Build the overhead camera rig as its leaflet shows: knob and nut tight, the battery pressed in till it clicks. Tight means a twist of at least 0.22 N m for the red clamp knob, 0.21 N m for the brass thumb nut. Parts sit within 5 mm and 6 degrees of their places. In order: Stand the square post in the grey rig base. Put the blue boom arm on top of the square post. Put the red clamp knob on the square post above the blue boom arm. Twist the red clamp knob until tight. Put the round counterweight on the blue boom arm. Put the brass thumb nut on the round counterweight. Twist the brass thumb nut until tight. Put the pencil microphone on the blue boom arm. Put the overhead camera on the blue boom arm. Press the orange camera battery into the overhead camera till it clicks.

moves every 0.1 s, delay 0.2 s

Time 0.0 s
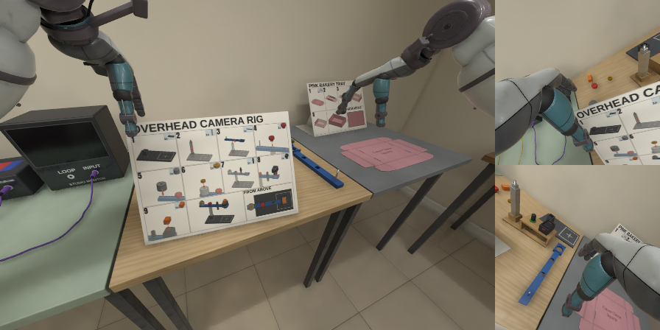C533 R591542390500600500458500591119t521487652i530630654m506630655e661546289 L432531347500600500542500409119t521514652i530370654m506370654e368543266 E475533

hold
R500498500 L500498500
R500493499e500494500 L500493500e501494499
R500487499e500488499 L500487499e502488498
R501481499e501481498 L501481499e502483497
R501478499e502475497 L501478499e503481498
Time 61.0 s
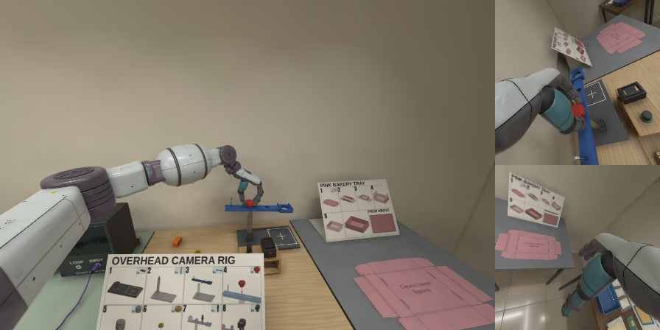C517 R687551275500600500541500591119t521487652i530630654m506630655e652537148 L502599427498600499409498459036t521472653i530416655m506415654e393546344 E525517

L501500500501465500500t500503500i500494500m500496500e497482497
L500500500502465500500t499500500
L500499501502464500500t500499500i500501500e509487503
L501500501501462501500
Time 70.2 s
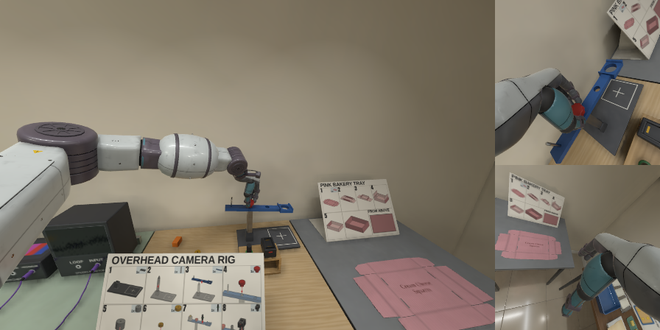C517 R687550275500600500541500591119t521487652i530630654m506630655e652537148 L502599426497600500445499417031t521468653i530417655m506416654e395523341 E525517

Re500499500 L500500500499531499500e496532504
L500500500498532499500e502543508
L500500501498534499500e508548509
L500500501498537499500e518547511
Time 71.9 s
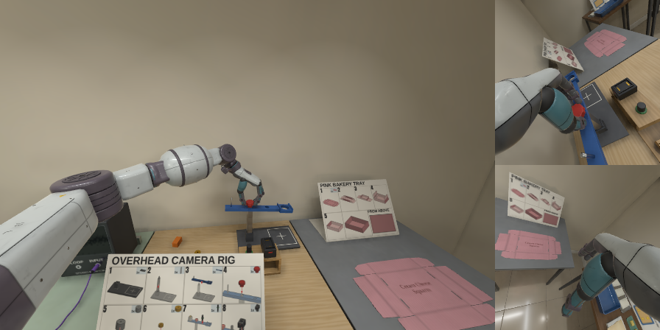C517 R687551275500600500541500591119t521487652i530630654m506630655e652537148 L502599427499600500401499484035t521472654i530417655m506417654e398550346 E525517

L500499500501465500500t501504500i500495500m500495500
L501499500501464500500t500505500i500493500m500494500
L501500500501465500500t499504499e492485495
L501500500502465500500t499500500e499480498
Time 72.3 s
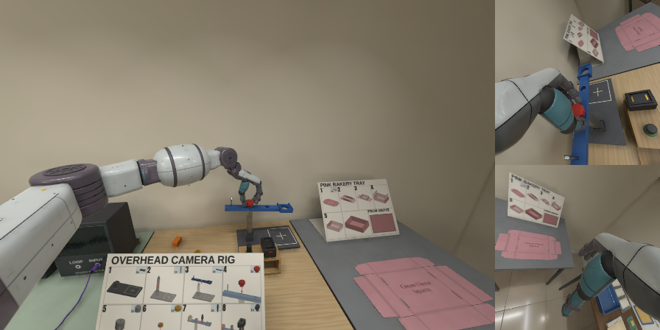C517 R687550275500600500541500591119t521487652i530630654m506630655e652537148 L502599427498600499420498439042t522475654i530412655m506412654e392544343 E525517

L501499501502464500500i499499500
L501499501501464500500t500499500e511487504
L500501501501461501500
L500499501501456502500e527488510
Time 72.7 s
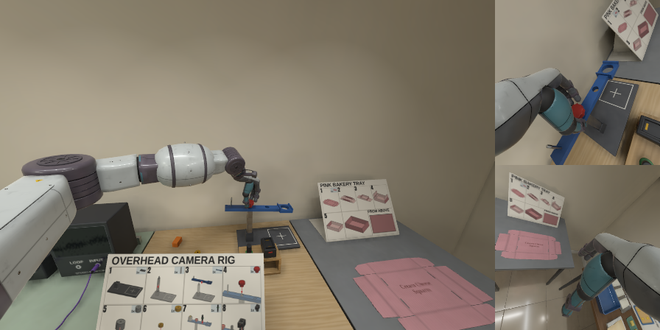C517 R687551275500600500541500591119t521487652i530630654m506630655e652537148 L502599427500600499462499408045t521475654i530409655m506409654e394538343 E525517

L500499501501452501500
L500499502501450502500e545493515
L500500502501449502500
L500499502501449502500e555495514
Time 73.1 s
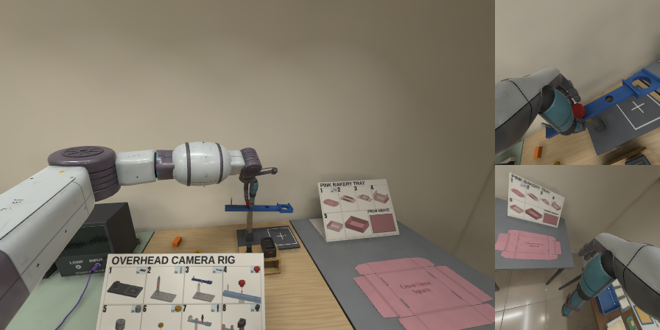C517 R687551275500600500541500591119t521487652i530630654m506630655e652537148 L502599427500600499529499404045t521475653i530409655m506409654e407535348 E525517

L499501501500449502500
L499500501500449503500e559495509
L499500500500449503500e562481504
L499499499500449502500e564475501
